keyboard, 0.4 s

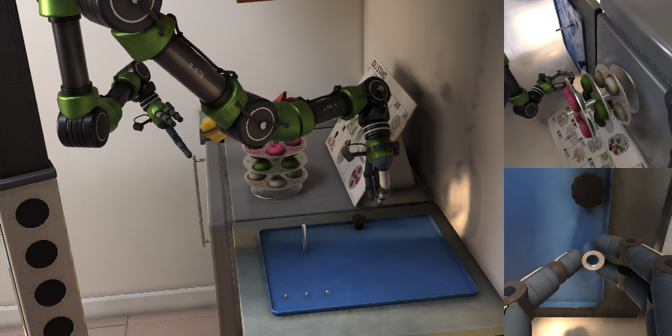R 247 769 1444, 0 100 0, -18 0 98, 9, tips 0 -12 146, 12 15 147, -12 13 146. L -240 718 1756, 57 35 -74, 9 87 48, 126, tips 0 75 145, 12 -74 147, -12 -74 147. Base. Camera 1704, -3 42 91, 100 7 0

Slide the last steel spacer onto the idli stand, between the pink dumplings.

R> a35 r27 w25 q13 x9
